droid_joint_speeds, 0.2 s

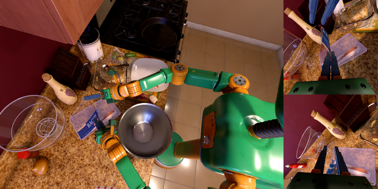R joints 78 9 -74 56 -145 46 104, 639 -17 188, 83 21 -51, -30 -59 -75, 24. L joints 76 30 -89 67 -104 24 -26, 592 61 112, 67 -47 -57, -74 -51 -44, 2. Torso joints 889. Camera 400 152 757, 3 -41 -91, -96 -26 8

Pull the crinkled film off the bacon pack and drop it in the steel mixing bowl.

[-0.05, 0.54, -0.18, 0.82, 0.08, 0.12, -0.45, 0.66, 0.00, 0.00, 0.00, -0.01, 0.02, 0.00, -0.03, 1.00, 0.000]
